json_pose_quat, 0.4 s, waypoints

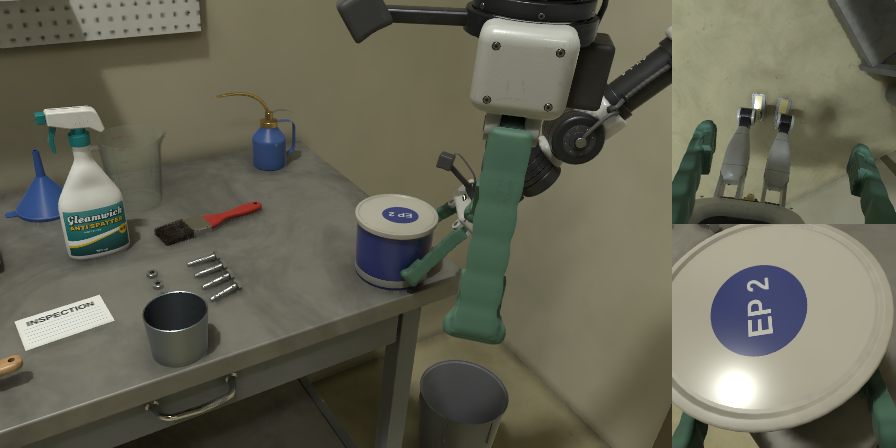R 452 -605 36, 67 13 -73, 19 -98 0, 123. L 350 -55 398, 0 0 -100, 0 -100 0, 124. Camera 364 306 627, 20 -84 -51, -96 -26 4
{"right": {"position": [0.452, -0.605, 0.036], "rotation": [0.036, -0.925, -0.090, -0.367], "gripper": 0.123}, "left": {"position": [0.350, -0.055, 0.398], "rotation": [0.000, -1.000, 0.000, 0.000], "gripper": 0.124}}

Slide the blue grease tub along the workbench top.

{"right": {"position": [0.469, -0.611, 0.036], "rotation": [0.036, -0.926, -0.090, -0.366], "gripper": 0.111}, "left": {"position": [0.351, -0.055, 0.398]}}
